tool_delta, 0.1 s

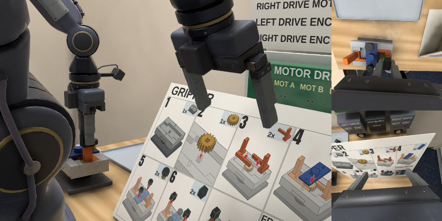R 94 108 495, 33 91 26, 61 0 -79, 110. L -180 254 818, 0 100 0, 56 0 -83, 21. Base. Camera 379, 0 22 98, 100 -1 0

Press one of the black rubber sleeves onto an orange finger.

R500500500 L501500500500500500519 B500500500
